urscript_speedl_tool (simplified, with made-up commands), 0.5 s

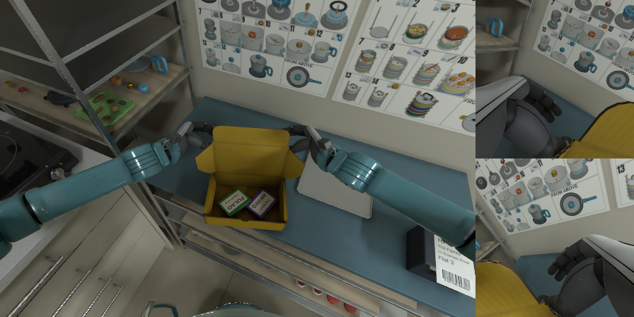R 115 465 425, -85 44 30, 36 6 93, 35, tips 15 22 124, 21 72 125, 4 72 125. L -59 465 435, 87 44 21, 26 -5 -96, 35, tips 15 -22 124, 21 -72 125, 4 -72 125. Base. Head 0 52. Camera 620, 0 79 62, 100 0 0

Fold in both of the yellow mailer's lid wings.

right: speedl(in_tool([0.004, 0.002, 0.007, 0.00, 0.00, 0.00]), a=5)
right: rq_move(162)
right: set_thumb([-0.001, 0.001, 0.002])
right: set_index([0.000, 0.000, 0.000])
right: set_middle([0.000, 0.000, 0.000])
left: speedl(in_tool([0.003, -0.003, 0.007, 0.00, 0.00, 0.00]), a=5)
left: rq_move(159)
left: set_thumb([0.000, 0.000, 0.000])
left: set_index([0.000, 0.000, 0.000])
left: set_middle([0.000, -0.002, -0.001])
set_base([0.000, 0.000, 0.000])
set_head([0.00, 0.00])
